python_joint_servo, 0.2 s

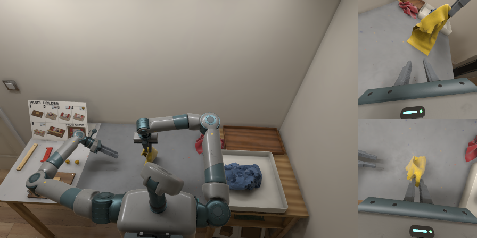R joints 107 1 -89 102 -84 89 -81, 499 123 231, 17 0 -98, 4 -100 0, 14. L joints 51 70 -54 91 -49 77 -44, 542 352 108, -4 -81 -58, -81 -32 50, 40. Torso joints 654. Base. Camera -355 -85 1349, 71 2 -70, 5 -100 2
right.servo_j([1.859, 0.025, -1.556, 1.785, -1.461, 1.559, -1.422])
right.gripper.move(0.014)
left.servo_j([0.894, 1.215, -0.949, 1.593, -0.854, 1.345, -0.773])
left.gripper.move(0.040)
torso.move(0.654)
base.move(0.000, 0.000, 0.000)

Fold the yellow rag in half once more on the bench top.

right.servo_j([1.899, 0.051, -1.518, 1.778, -1.411, 1.595, -1.441])
right.gripper.move(0.007)
left.servo_j([0.804, 1.240, -0.895, 1.592, -0.737, 1.327, -1.017])
